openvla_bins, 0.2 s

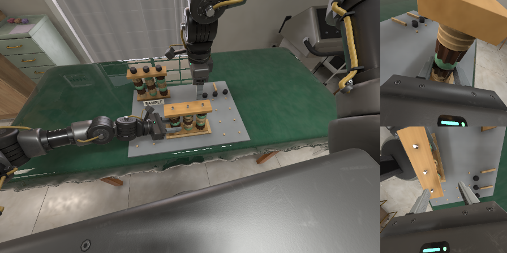R 25 -141 524, 0 53 85, -15 -84 53, 70. L -63 -10 633, 83 -8 55, 40 77 -49, 45. Camera 597, 0 -54 -84

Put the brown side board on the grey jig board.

113 146 118 128 128 128 162 128 128 128 128 128 128 80
